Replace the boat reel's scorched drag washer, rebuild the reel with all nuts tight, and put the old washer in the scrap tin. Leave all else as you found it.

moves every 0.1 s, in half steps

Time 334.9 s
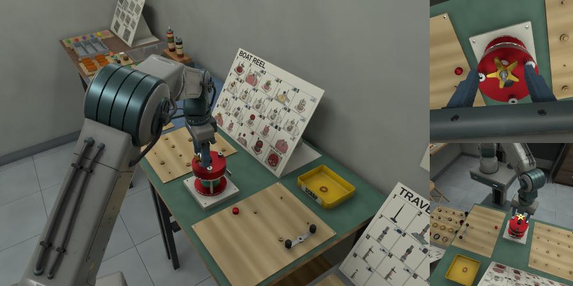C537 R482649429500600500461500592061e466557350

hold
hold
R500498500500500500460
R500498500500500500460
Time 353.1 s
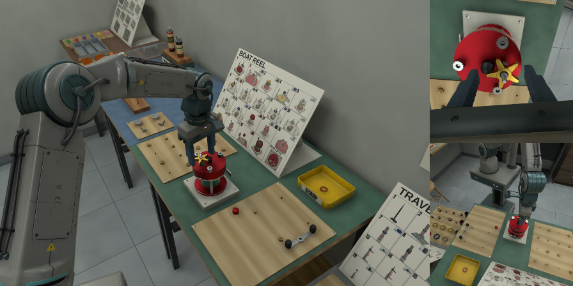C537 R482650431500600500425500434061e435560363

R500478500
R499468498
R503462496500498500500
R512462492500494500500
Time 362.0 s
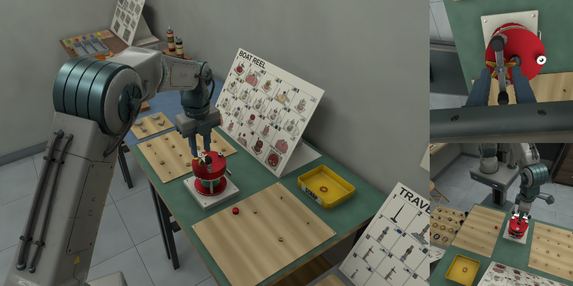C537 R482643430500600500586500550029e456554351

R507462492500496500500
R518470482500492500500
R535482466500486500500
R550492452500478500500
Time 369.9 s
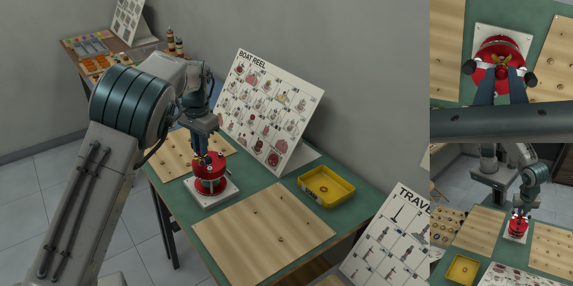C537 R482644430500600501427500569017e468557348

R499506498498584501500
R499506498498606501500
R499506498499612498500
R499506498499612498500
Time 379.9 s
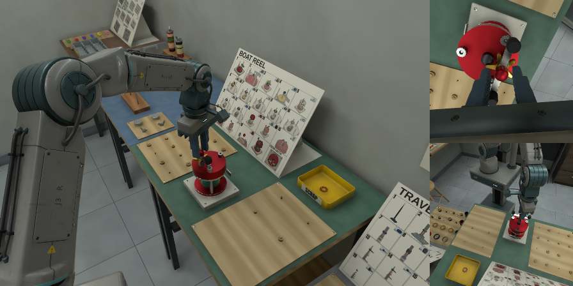C537 R482645430500600500450500413029e437557360

R500500500500388500500
R500500500500388500500e520494491
R500500500500390500500
R500500500501390502500
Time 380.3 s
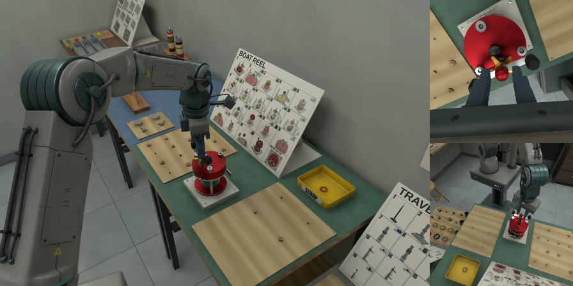C537 R482645430500600500526500403029e442555357

R499500498501390502500
R500500500501388502500
R500498500500388500500
R500498500500390500500
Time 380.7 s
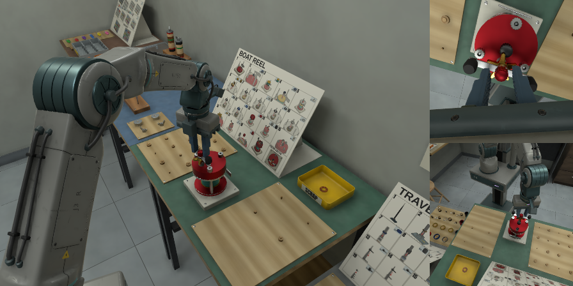C537 R482645430500600500587500450029e448554355

R499498498500390500500
R499500498501390502500
R500500500501390502500e521502492
R500500500501390502500
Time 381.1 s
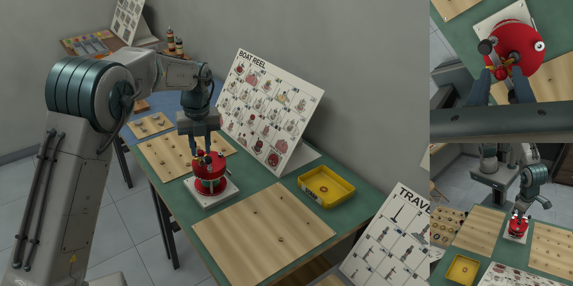C537 R482644430500600500597500526029e453554353

R500500500500388500500
R502500499500388500500
R500500500500390500500
R500500500501390502500
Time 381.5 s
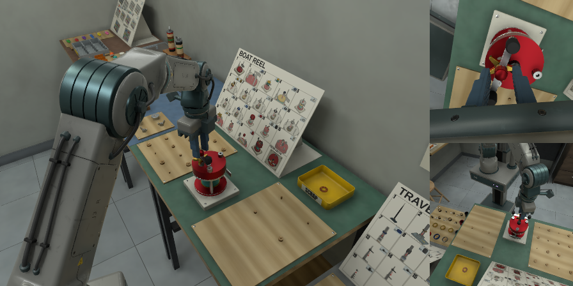C537 R482644430500600500550500587029e458555351

R500500500501390502500
R502500499501396502500
R500500500500432500500
hold
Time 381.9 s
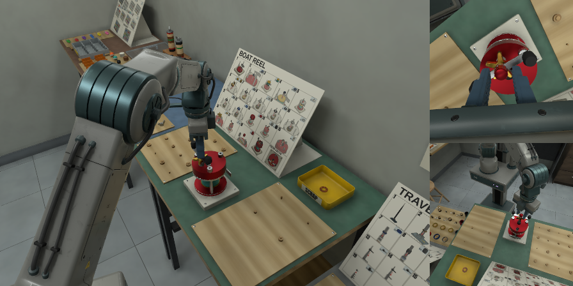C537 R482644430500600500493500600029e463556349

R499500498500496500500
hold
hold
R500500500500500500471
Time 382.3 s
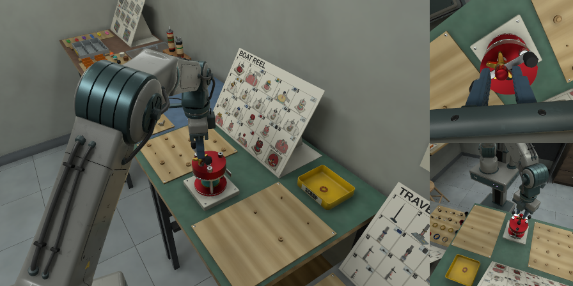C537 R482644430500600500493500600028e463556349

hold
hold
R500498500
R500498500500508500500
R500500500500544500500
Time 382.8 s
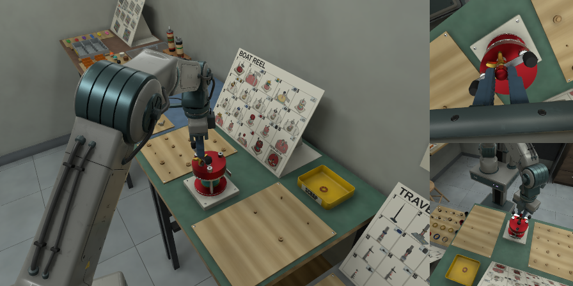C537 R482644430500600500494500600017e463556349

R500500500500584500500
R500500500499606498500e468492511
R500500500499610498500
R500500500499610498500
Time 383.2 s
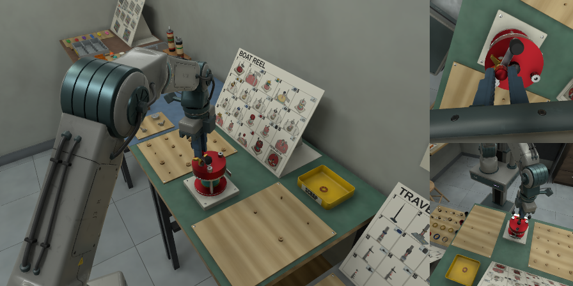C537 R482645430500600500557500582017e458555351

R500500500499612498500
R500500500499612498500
R500500500499610498500
R500500500499610498500
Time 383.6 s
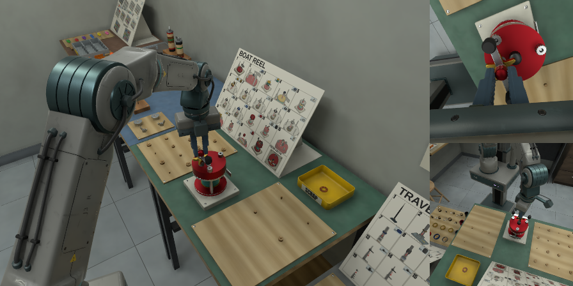C537 R482645430500600500598500518017e453554353

R500500500499610498500
R500500500499612498500
R500500500499612498500
R500500500499610498500e468504513
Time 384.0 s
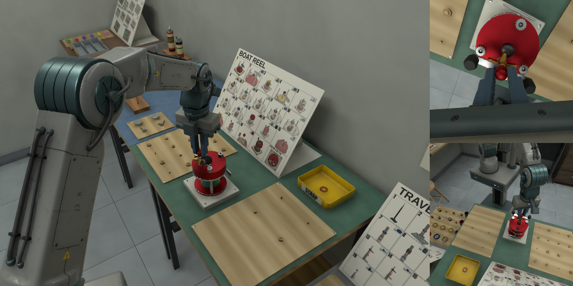C537 R482645430499600500582501442017e448554355

R500500500499610498500
R500500500499610498500
R500500500499612498500
R500500500499612498500
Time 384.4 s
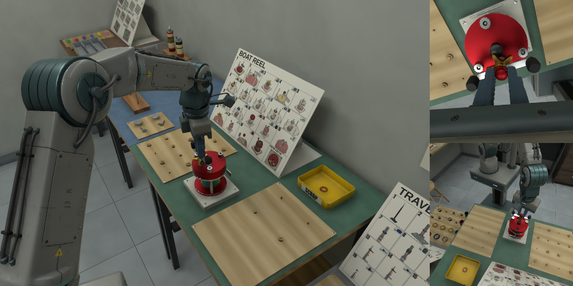C537 R482645430500600501517501402017e442555357

R500500500497610499500
R500500500497610499500
R500500500497610499500
R500500500500612500500
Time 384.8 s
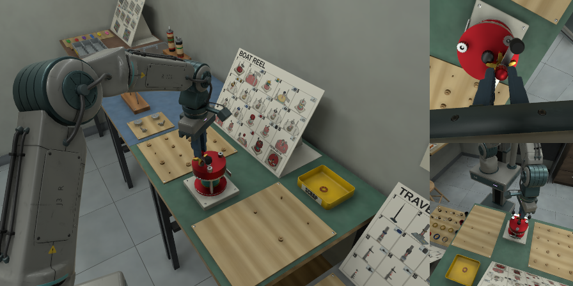C537 R482645430500600500443500418017e437557360

R500500500500612500500e470512516
R500500500499610498500
R500500500499602498500
R500500500500568500500
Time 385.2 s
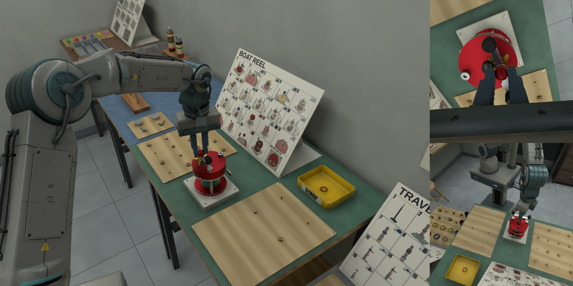C537 R482645430500600500402500481017e432559363

R500500500500528500500
hold
hold
R500500500500456500514
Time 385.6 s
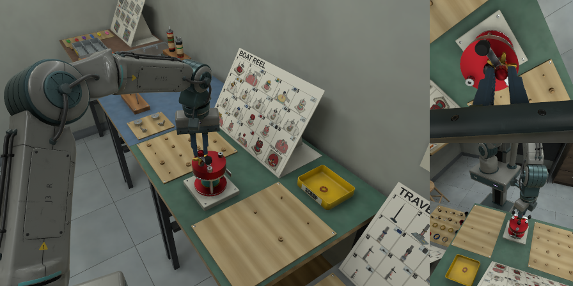C537 R482645430500600500400500493017e431559363

R502500499500412500512
R502500499500390500500
R501500497500390500500
R499498498501388502500
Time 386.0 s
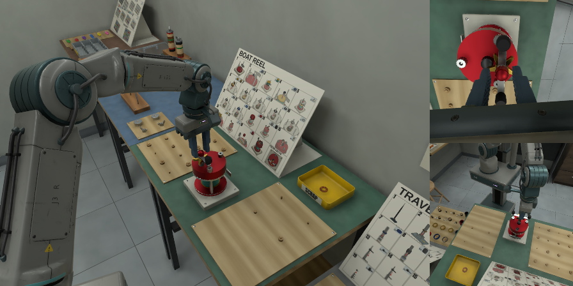C537 R482645430500600500427500432029e436557360

R500500500501388502500
R500500500501390502500
R500498500500390500500e520496491
R500498500500390500500
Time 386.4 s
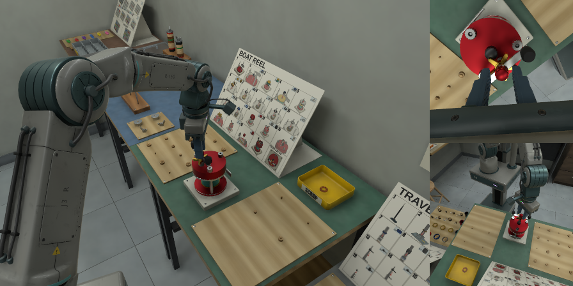C537 R482645430500600500497500400029e441556358

R500500500501388502500
R500500500501388502500
R501500497501390502500
R499500498500390500500
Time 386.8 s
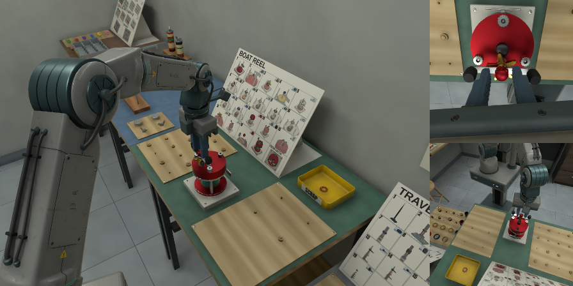C537 R482645430500600500569500427029e446555356

R500500500500390500500
R500498500501390502500
R500498500501390502500e521498492
R500500500501388502500
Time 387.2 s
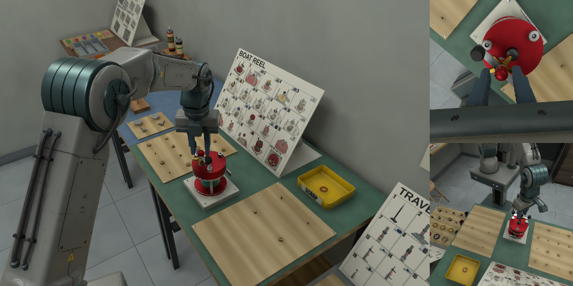C537 R482645430500600500600500497029e452554353

R500502500500388500500
R502500499500390500500
R502498499500390500500
R500498500501390502500
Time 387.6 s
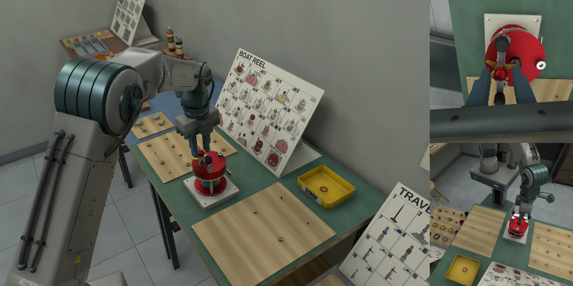C537 R482645430500600500573500568029e457555352

R500500500501390502500
R499500498501390502500
R499500498500388500500
R500500500500388500500
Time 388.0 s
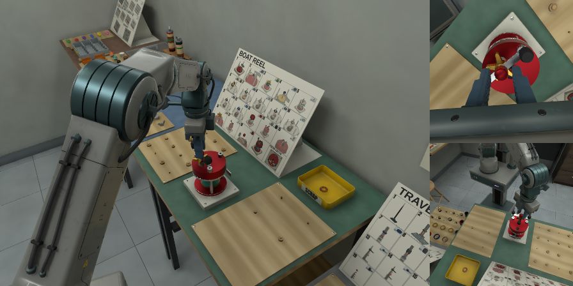C537 R482644430500600500503500600029e462556350

R500502500501390502500e522506494
R500500500501390502500
R500500500501396502500
R500498500500432500500
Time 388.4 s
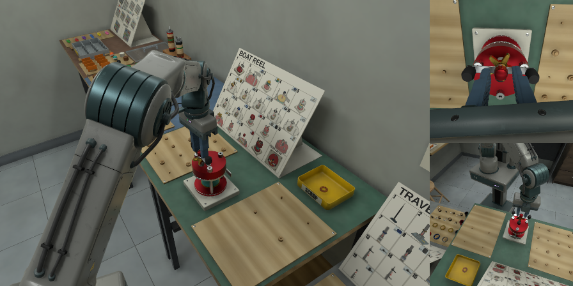C537 R482645430500600500433500574029e467557348

hold
R497500499500496500500
hold
R502500499
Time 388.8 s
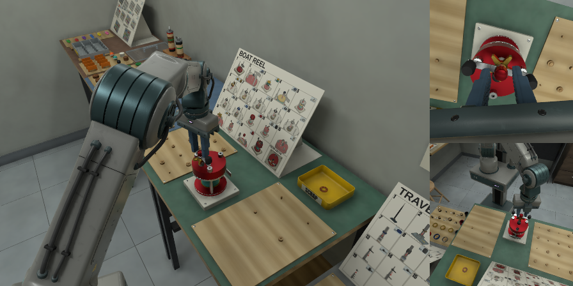C537 R482645430500600500424500565029e468557348

hold
hold
R500500500500500500471
hold
hold
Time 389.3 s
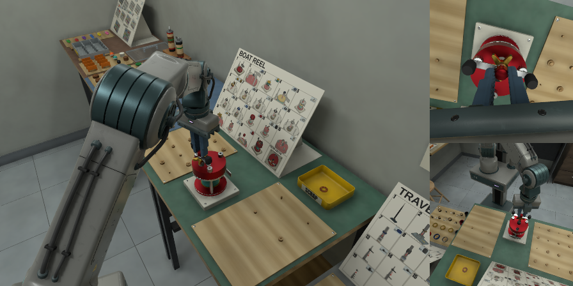C537 R482645430500600500424500565017e468557348

hold
R500500500500524500500
R500500500500564500500
R500500500500596500500
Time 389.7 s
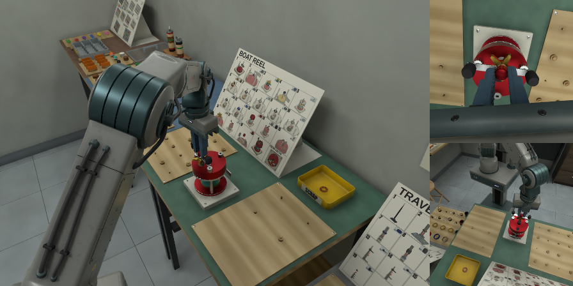C537 R482645430500600500438500579017e467557349

R500500500499608498500
R500500500499610498500
R500500500499610498500
R500500500499610498500
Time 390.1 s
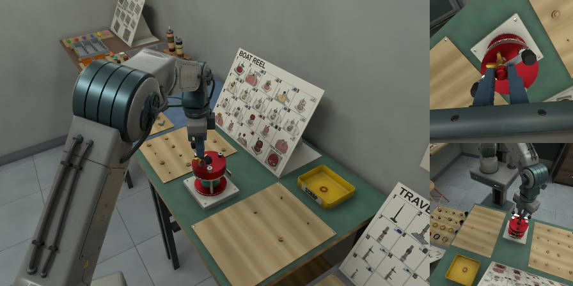C537 R482645430500600500511500599017e462555350

R500500500499608498500
R500500500499608498500
R500500500500610500500
R500500500500610500500e468498511
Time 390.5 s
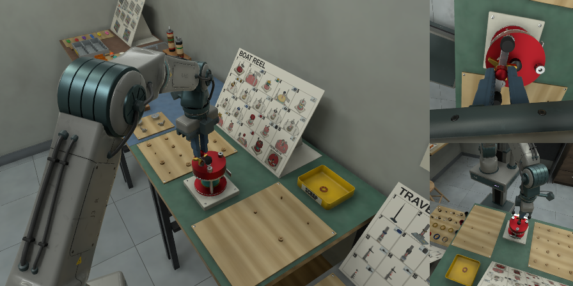C537 R482645430500600500577500564017e457555352

R500500500499610498500
R500500500499608498500
R500500500499608498500
R500500500499610498500
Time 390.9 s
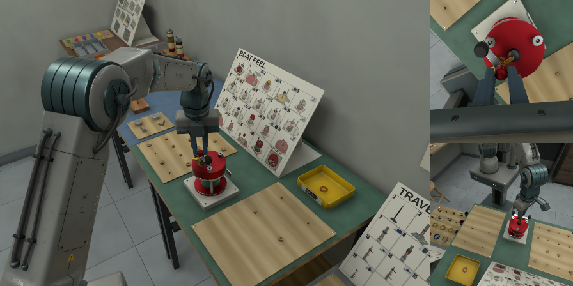C537 R482645430500600500600500492017e451554354

R500500500499610498500
R500500500499610498500
R500500500499610498500
R500500500499610498500
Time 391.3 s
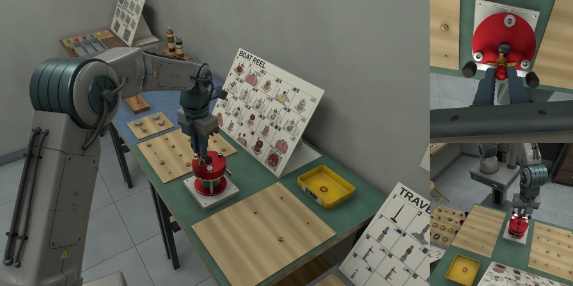C537 R482645430500600500565500424017e446555356

R500500500499608498500
R500500500499608498500
R500500500499610498500
R500500500497610499500e470508516
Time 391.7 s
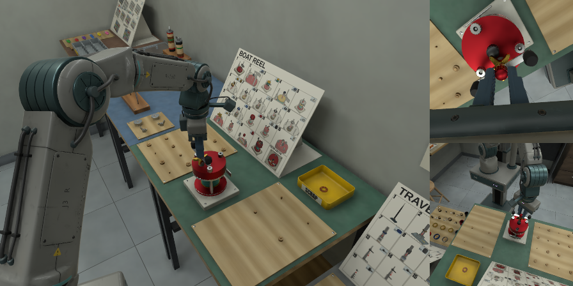C537 R482645430500600500494500400017e441555358

R500500500498610501500
R500500500500588500500
R500500500500548500500
hold
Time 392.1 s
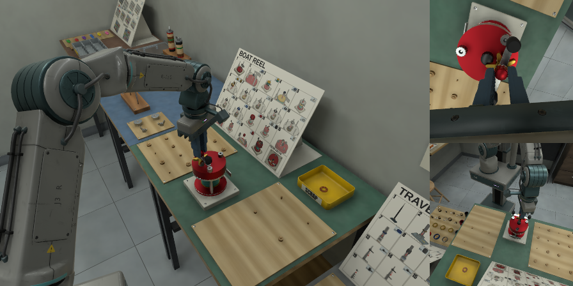C537 R481645430500600500441500419017e437557360

hold
R500500500500502500514
R500500500500502500512
hold
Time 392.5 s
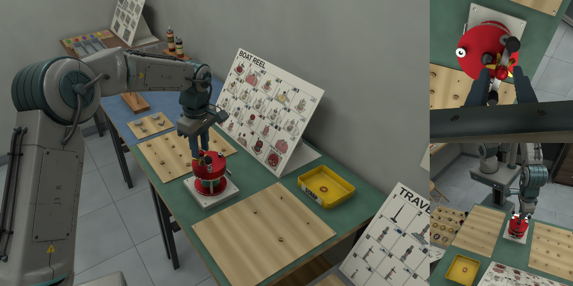C537 R482645430500600500440500420031e437557360

R500498500
R500494500
R502480499
R499464498500496500500
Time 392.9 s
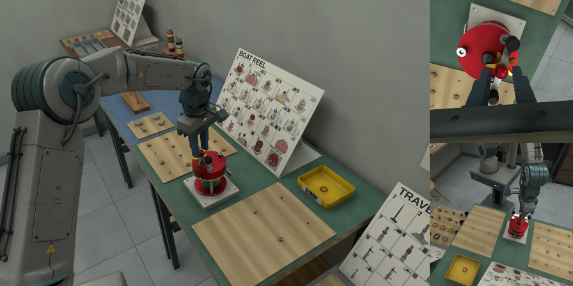C537 R482643430500600500439500420029e437556360

R492448493500476500500
R481440487500452500500
R472438482500426500500
R463440478500406500500
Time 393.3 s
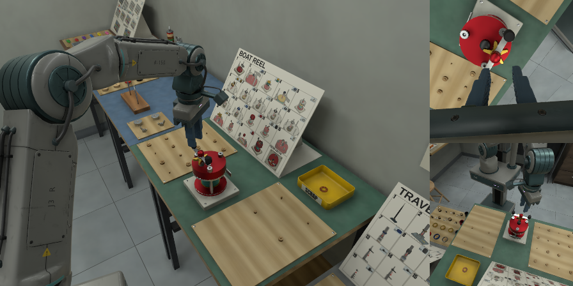C537 R478632428500600500466500406029e437551353

R459442475500394500500
R459444475500396500500
R466452479499410503500
R474464483499430503500e494486474
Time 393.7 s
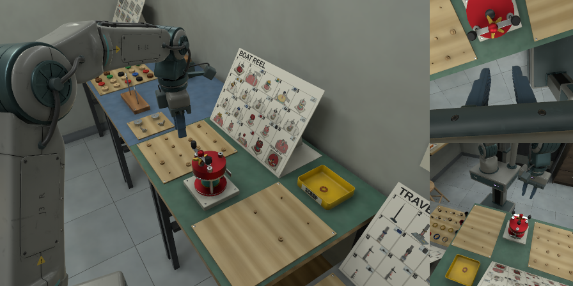C537 R470621423500600500536500407029e437544343

R487482491498460501500
hold
hold
R500500500
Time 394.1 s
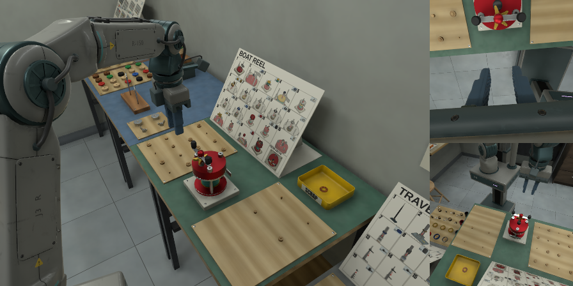C537 R468618422500600500552500414029e436544342

hold
hold
hold
hold
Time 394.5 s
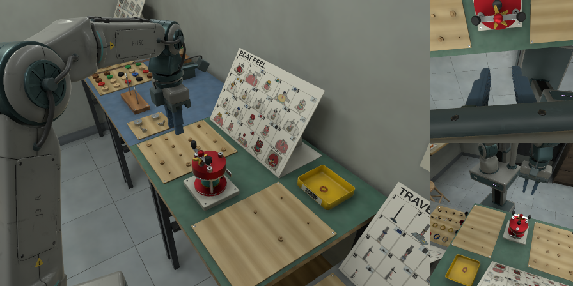C537 R468618422500600500551500414029e436544342

hold
hold
hold
hold
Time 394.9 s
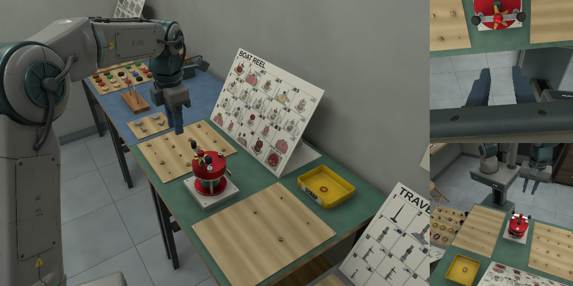C537 R468618422500600500551500414029e436544342

done
